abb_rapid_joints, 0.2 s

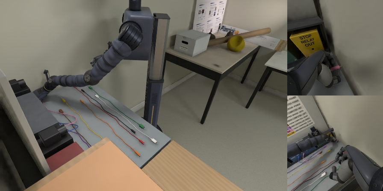R joints -34 7 4 132 62 -56 10, 318 -84 161, 0 87 -50, 100 1 0, 13, tips 17 27 107, 17 67 108, 6 43 74, -10 40 66, -21 39 59. L joints 39 1 -36 41 -9 -37 91, 715 89 -3, 30 -40 -87, -79 -61 0, 11, tips 18 -29 106, 18 -65 107, 6 -44 74, -10 -40 66, -21 -39 60. Torso joints 762. Base. Camera 58 1108 786, -7 -80 -59, -100 4 6
T_ROB_R: MoveAbsJ [-33.6,7.0,4.1,132.1,62.4,-56.5,9.7], vmax, fine, tool0;
T_ROB_R: g_MoveTo 13.4;
T_ROB_R: Set_thumb [16.8,26.9,106.7];
T_ROB_R: Set_index [17.3,67.3,108.0];
T_ROB_R: Set_middle [6.4,43.2,74.0];
T_ROB_R: Set_ring [-9.8,40.2,65.8];
T_ROB_R: Set_little [-21.0,38.7,59.3];
T_ROB_L: MoveAbsJ [39.1,1.1,-36.4,40.9,-9.5,-36.7,90.8], vmax, fine, tool0;
T_ROB_L: g_MoveTo 10.6;
T_ROB_L: Set_thumb [17.6,-28.7,106.0];
T_ROB_L: Set_index [17.7,-65.1,107.5];
T_ROB_L: Set_middle [6.2,-43.6,74.2];
T_ROB_L: Set_ring [-9.7,-40.2,65.7];
T_ROB_L: Set_little [-21.3,-39.2,59.8];
Set_torso [762.2];
Set_base [0.0,0.0,0.0];

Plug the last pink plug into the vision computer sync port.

T_ROB_R: Set_index [17.7,67.8,108.1];
T_ROB_R: Set_middle [6.4,43.8,73.5];
T_ROB_R: Set_ring [-9.8,40.1,65.8];
T_ROB_R: Set_little [-20.7,38.7,59.3];
T_ROB_L: MoveAbsJ [39.1,1.1,-36.4,41.0,-9.4,-37.0,90.7], vmax, fine, tool0;
T_ROB_L: g_MoveTo 11.0;
T_ROB_L: Set_thumb [17.5,-28.5,106.2];
T_ROB_L: Set_index [17.3,-65.5,108.1];
T_ROB_L: Set_middle [6.2,-43.5,74.4];
T_ROB_L: Set_ring [-10.0,-40.3,65.3];
T_ROB_L: Set_little [-21.3,-39.1,59.7];
